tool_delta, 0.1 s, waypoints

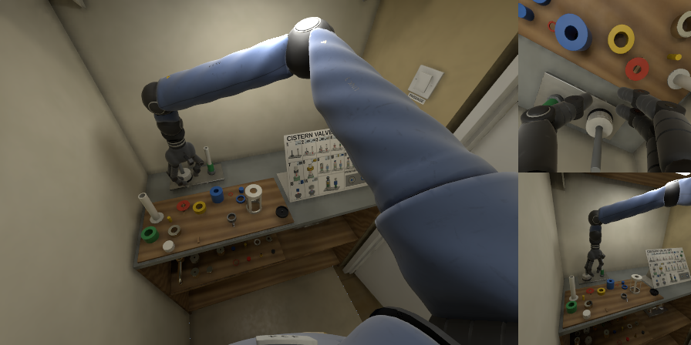R -301 599 587, -3 100 6, -75 1 -66, 37, tips 0 -30 176, 15 29 178, -15 29 178. Camera 1541, 0 70 71, 100 0 0

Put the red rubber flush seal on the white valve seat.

R509529533499504506500t500500500i500500500m500501500
